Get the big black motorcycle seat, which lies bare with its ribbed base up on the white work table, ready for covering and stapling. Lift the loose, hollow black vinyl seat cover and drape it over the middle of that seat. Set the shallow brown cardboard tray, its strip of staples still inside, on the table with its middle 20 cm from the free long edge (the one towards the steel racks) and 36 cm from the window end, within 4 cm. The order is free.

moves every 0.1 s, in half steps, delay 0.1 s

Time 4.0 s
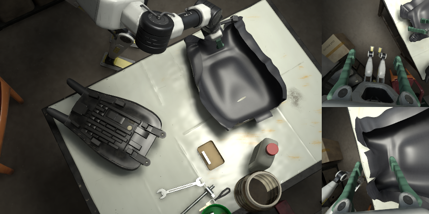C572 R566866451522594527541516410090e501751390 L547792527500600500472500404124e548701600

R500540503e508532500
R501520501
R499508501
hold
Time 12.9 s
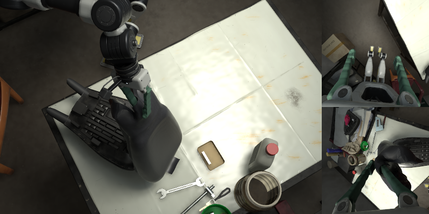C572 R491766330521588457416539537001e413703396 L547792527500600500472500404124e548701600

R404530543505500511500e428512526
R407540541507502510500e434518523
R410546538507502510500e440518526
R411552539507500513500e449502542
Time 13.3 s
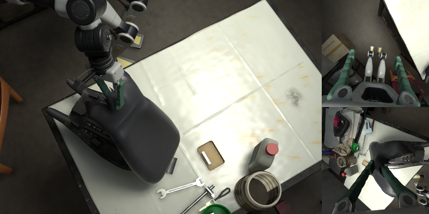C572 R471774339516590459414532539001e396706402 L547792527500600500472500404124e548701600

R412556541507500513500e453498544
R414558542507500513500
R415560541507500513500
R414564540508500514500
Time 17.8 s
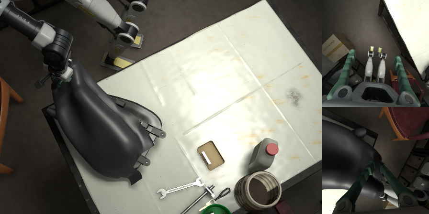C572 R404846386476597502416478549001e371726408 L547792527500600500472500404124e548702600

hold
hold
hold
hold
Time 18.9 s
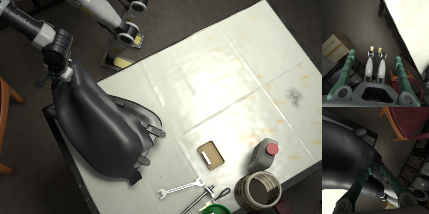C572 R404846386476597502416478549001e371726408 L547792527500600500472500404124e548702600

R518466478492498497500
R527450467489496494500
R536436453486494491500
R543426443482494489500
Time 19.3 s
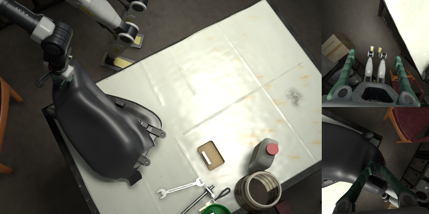C572 R408838381479598495414484548001e371722412 L547792527500600500472500404124e548702600

R547420442479494489500e495480530
R549416444479492489500e493482528
R549414444481492488500
R551414444481494488500
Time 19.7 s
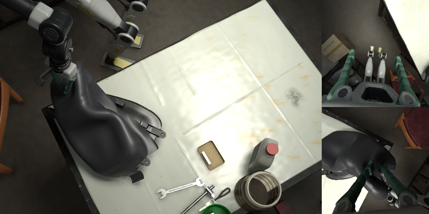C572 R417822370486597482411496545001e371717418 L547792527500600500472500404124e548702600

R558418445483496488500e507486504
R565422447486496488500
R574428450489496488500
R579430456491498487500
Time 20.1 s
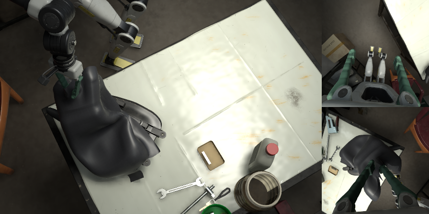C572 R432802357497595469409510541001e374713419 L547792527500600500472500404124e548701600

R582434459492500486500
R585436459493500487500
R588436459493500487500
R589436461493500487500
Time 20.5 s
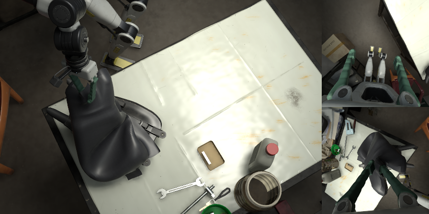C572 R450788348505593464411520540001e382708414 L546792527500600500472500404124e548701600

R588436462493498487500
R589440463493500487500
R589446461493500487500
R591454456495500489500
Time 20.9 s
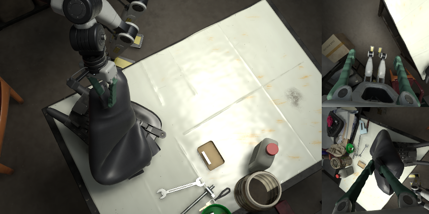C572 R469774340513591460413529539001e394703408 L547792527500600500472500404124e548701600

R595462455496498490500
R598470455495498491500e567502457
R602476454495500491500e572506457
R603478453495500491500
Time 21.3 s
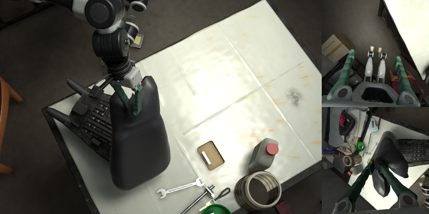C572 R490767330519589458415536538001e410700401 L547792527500600500472500404124e548701600

R603476455495500491500
R603474458495500491500e587502479
R602474457495500491500e587510476
R598478455495500491500e588510486
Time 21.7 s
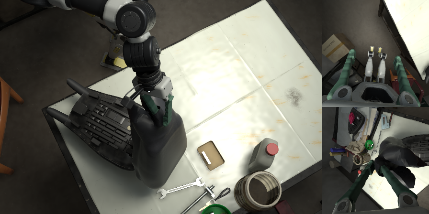C572 R512762321523587456417541538001e430699396 L547792527500600500472500404124e548701600

R585480462496500493500e578510493
R569482471497500494500e564514489
R547484480496498496500e541512491
R526492487e523508498
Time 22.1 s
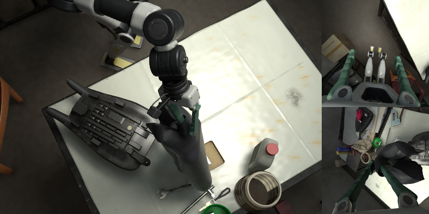C572 R529758313527585455419545537001e449702393 L547792527500600500472500404124e548701600

R510496493497500497500e507504502
hold
hold
hold
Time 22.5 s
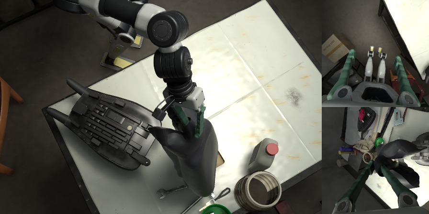C572 R531758312528584454419546536001e452703393 L547792527500600500472500404124e548702600

hold
hold
R500498500
hold
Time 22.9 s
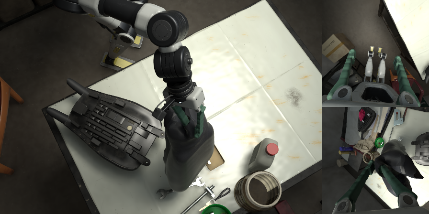C572 R531758312528584454419546536001e452703393 L547792527500600500472500404124e548702600

hold
hold
hold
hold
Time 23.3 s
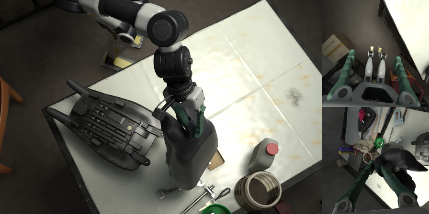C572 R531758312528584454419546536001e452703393 L547792527500600500472500404124e548702600

hold
hold
hold
hold
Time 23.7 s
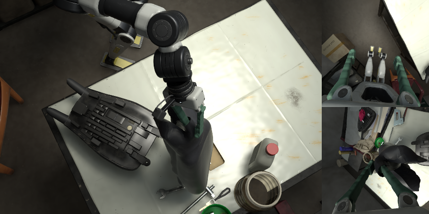C572 R531758312528584454419546536001e452703393 L547792527500600500472500404124e548702600

hold
hold
hold
hold
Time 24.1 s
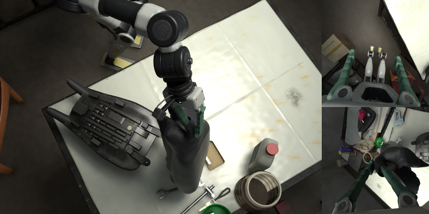C572 R531758312528584454419546536001e452703393 L547792527500600500472500404124e548702600

hold
hold
hold
hold
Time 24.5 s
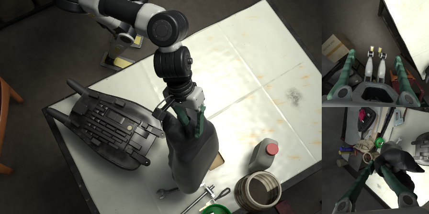C572 R531758312528584454419546536001e452703393 L547792527500600500472500404124e548702600

hold
hold
hold
hold
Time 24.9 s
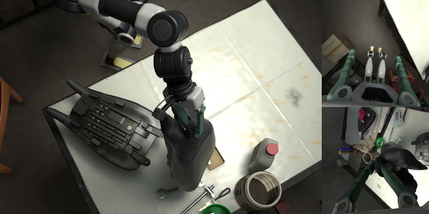C572 R531758312528584454419546536001e452703393 L547792527500600500472500404124e548702600

hold
hold
hold
hold
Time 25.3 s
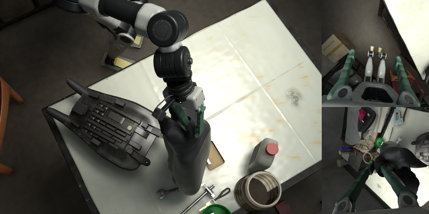C572 R531758312528584454419546536001e452703393 L547792527500600500472500404124e548702600

hold
hold
hold
hold
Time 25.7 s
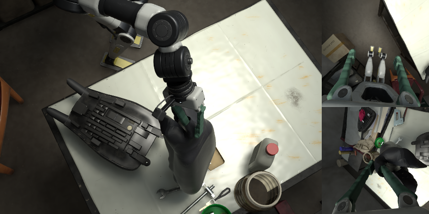C572 R531758312528584454419546536001e452703393 L547792527500600500472500404124e548702600

hold
hold
hold
hold
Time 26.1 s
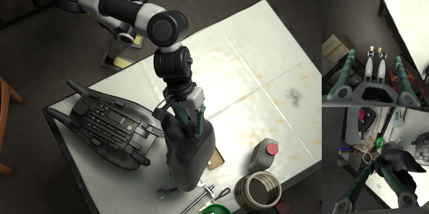C572 R531758312528584454419546536001e452703393 L547792527500600500472500404124e548702600

hold
hold
hold
hold
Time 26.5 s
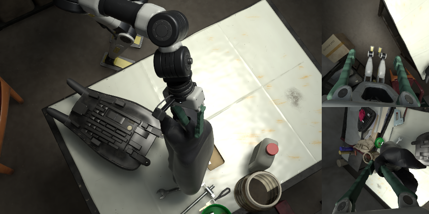C572 R531758312528584454419546536001e452703393 L547792527500600500472500404124e548702600

hold
hold
hold
hold
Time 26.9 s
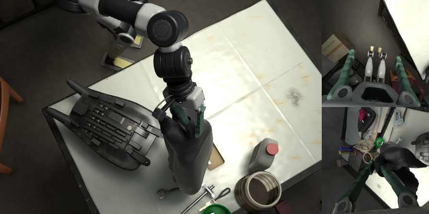C572 R531758312528584454419546536001e452703393 L547792527500600500472500404124e548702600

hold
hold
hold
hold
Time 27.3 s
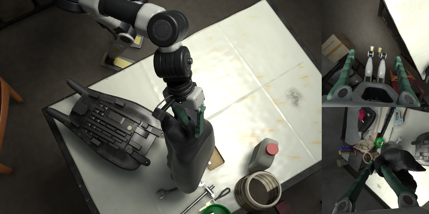C572 R531758312528584454419546536001e452703393 L547792527500600500472500404124e548702600

hold
hold
hold
hold
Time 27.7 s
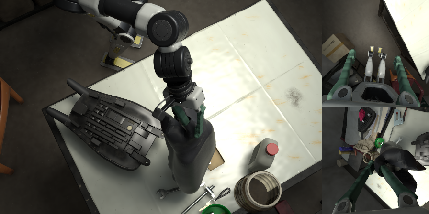C572 R531758312528584454419546536001e452703393 L547792527500600500472500404124e548702600

hold
hold
hold
hold
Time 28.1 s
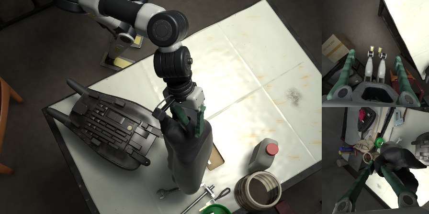C572 R531758312528584454419546536001e452703393 L547792527500600500472500404124e548702600

R491502503
R480504508
R466504513501500501500
R451506521501500504500
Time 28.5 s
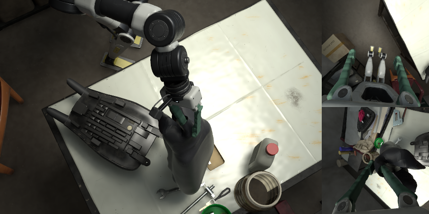C572 R529758313528584454419546536001e449703392 L547792527500600500472500404124e548702600

R435510530503500506500
R422518537503500506500
R408522542505500506500
R399522545504500507500e408504510
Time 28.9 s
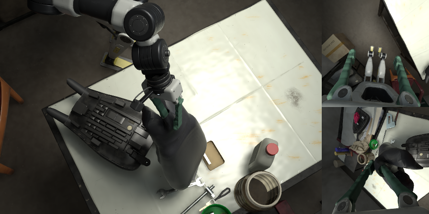C572 R514761319525585454418543536001e435703392 L547792527500600500472500404124e548702600

R398520546505500509500e412496523
R399520545505500509500e417490534
R402522545505502509500e422492540
R402524545505502509500e424502536
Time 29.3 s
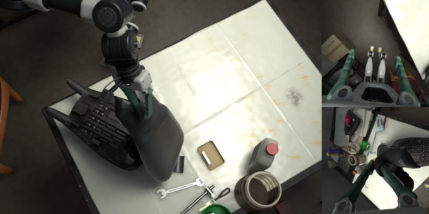C572 R495765328522587456416539537001e414704395 L547792527500600500472500404124e548701600

R404528543505500509500
R407534541507500510500
R411542537505500511500e443514526
R413546535505500511500e449498542
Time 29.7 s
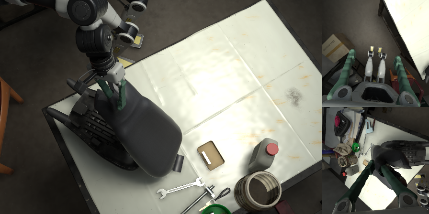C572 R472773338516590459414533538001e397707402 L546792527500600500472500404124e548702600

R415552535507502513500e455498542
R415556538507502513500e456510533
R417560537507500513500e455518525
R418560535507500513500
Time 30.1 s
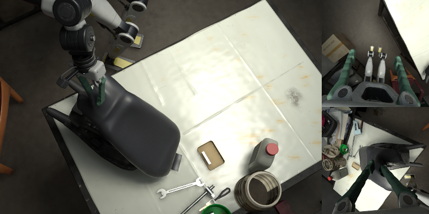C572 R454785346508592462411524540001e386709409 L547792527500600500472500404124e548702600

R418560538507500513500
R419558540507500513500
R424560538507500513500
R428562534505500511500
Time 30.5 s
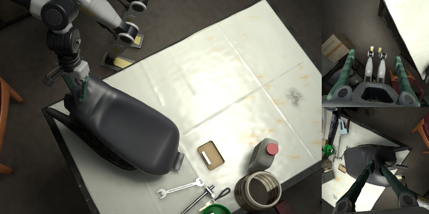C572 R439797353501594466410516540001e375713415 L547792527500600500472500404124e548701600

R435564530505500511500
R441564528505502511500
R447566525505500511500
R451568524504500510500
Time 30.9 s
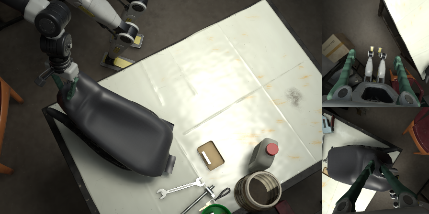C572 R423812360493595469409506541001e369718419 L547792527500600500472500404124e548701600

R455570523503500509500
R458572523504500507500
R460572521505500509500
R461570517504500510500e491534481
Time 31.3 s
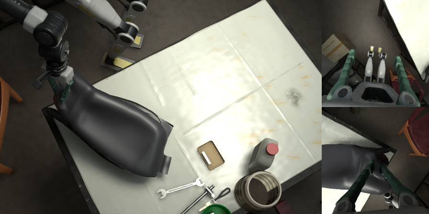C572 R413828365488595472409500540001e366724419 L547792527500600500472500404124e548701600

R463564513503500509500e491534484
R466558513503500506500
R471548513503502506500
R478538512503500506500
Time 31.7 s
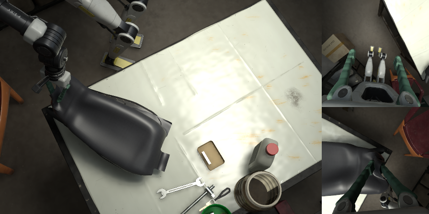C572 R406840367483595474409495540001e364731416 L547792527500600500472500404124e548702600

R486526508501500504500
R491518505
hold
hold
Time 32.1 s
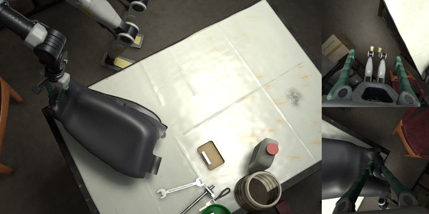C572 R403847369480595475409492541001e363733414 L547792527500600500472500404124e548702600

hold
hold
hold
hold
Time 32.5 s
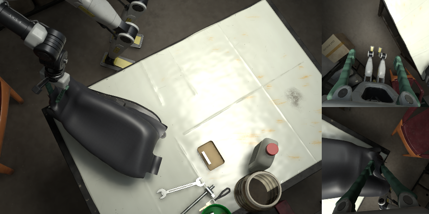C572 R403847369480595475409492541001e363733414 L547792527500600500472500404124e548702600

hold
hold
hold
hold
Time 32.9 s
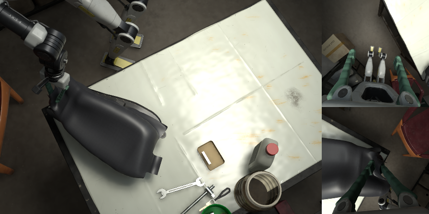C572 R403847369480595475409492541001e363733414 L547792527500600500472500404124e548702600

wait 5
R500500500500500500540
R500500500500500500540
R500500500501500501540
R500500500501500501540
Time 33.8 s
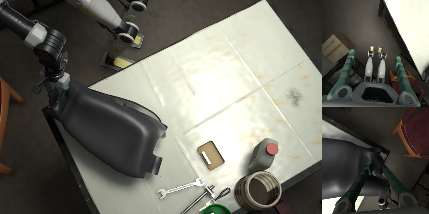C572 R403847369480595475409492541013e363733414 L547792527500600500472500404124e548702600

R499500499500500500531
hold
hold
hold
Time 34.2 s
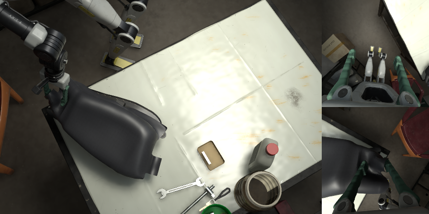C572 R403847369480595475409492541050e363733414 L547792527500600500472500404124e548702600

hold
R498492504
R498478510500500500540
R501454516500498500540e496474528
R508432517500496500540e497464538
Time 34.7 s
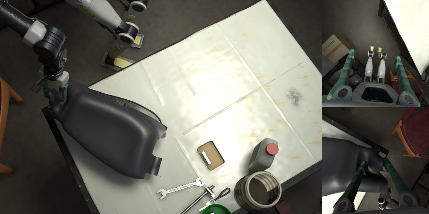C572 R402844370480595475409492541056e363732416 L547792527500600500472500404124e548702600

R519412512501494499539e489486535
R532398502501490499500e487508521
R550404489501486499500e513478502
R569420477503484497500e547434486
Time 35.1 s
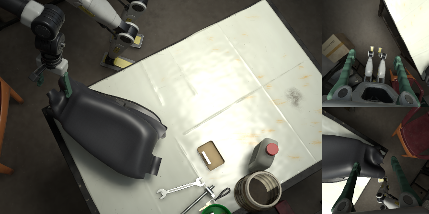C572 R408824372483595474407493535100e361728423 L547792527500600500472500404124e548701600

R590444468504482499500e565434458
R607468463503482497500
R617490459502482496500
R620502453502482496500
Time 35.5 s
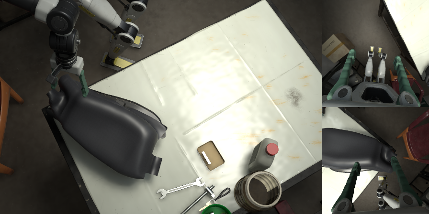C572 R428813365487596474403493523100e373717415 L547792527500600500472500404124e548701600

R622508455500480497500
R623508456500480497500
R623508456499482496500
R620508456499482496500
